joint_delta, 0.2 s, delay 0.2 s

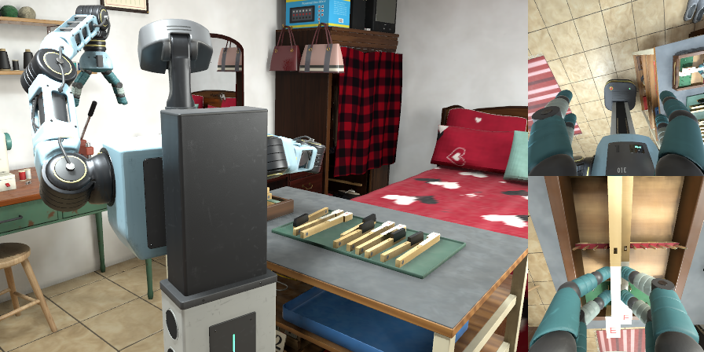R joints 67 66 -60 93 -100 99 12, 489 -385 83, 0 -1 -100, -98 -20 0, 7, tips 19 -12 130, 19 12 131, -19 11 130, -19 -12 130. L joints 139 2 -111 41 -44 115 -49, 475 60 429, 0 0 -100, 0 -100 0, 112, tips 19 66 131, 19 -66 131, -19 -66 131, -19 66 131. Torso joints 612. Base. Camera -874 406 520, 81 -54 -23, -56 -83 0

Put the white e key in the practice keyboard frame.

R495501495509486493507493t500511496i500481491m500483492r500517492 L500499500499500500500500 B500500500
